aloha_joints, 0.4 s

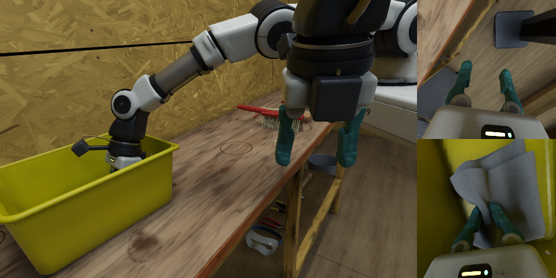R joints -5 79 -19 42 43 48 119, 677 -152 42, 29 23 -93, 63 -77 0, 11. L joints 35 14 48 123 0 48 -95, 378 86 210, -5 -17 -98, -95 30 0, 50. Torso joints 779. Camera 517 316 331, -9 -93 -37, -99 13 -7
[0.602, 0.242, 0.840, 2.153, -0.003, 0.840, -1.654, 0.69, -0.091, 1.382, -0.324, 0.737, 0.746, 0.836, 2.074, 0.15, 0.779]

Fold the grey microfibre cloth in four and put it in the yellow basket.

[0.599, 0.247, 0.838, 2.149, -0.007, 0.841, -1.650, 0.69, -0.073, 1.435, -0.324, 0.664, 0.744, 0.849, 2.085, 0.12, 0.779]
